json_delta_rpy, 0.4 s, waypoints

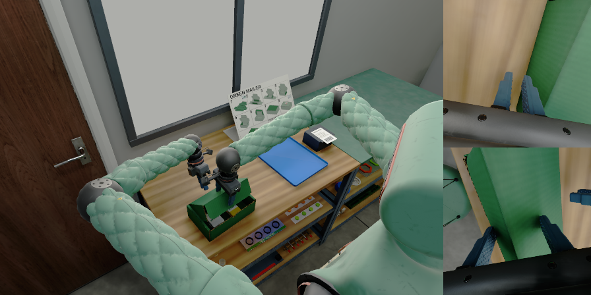R 623 -6 153, 10 1 -100, 99 6 10, 68. L 776 -1 62, -38 -3 -93, -92 -6 38, 16. Base. Camera 50 389 1022, 62 -41 -66, -56 -83 0

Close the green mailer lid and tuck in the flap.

{"right": {"position": {"x": 0.2, "y": -0.1, "z": -0.6}, "rotation": {"roll": 0.0, "pitch": 0.0, "yaw": -0.1}}, "left": {"position": {"x": -14.4, "y": -0.6, "z": 0.2}, "rotation": {"roll": 0.0, "pitch": -0.1, "yaw": 0.0}}}
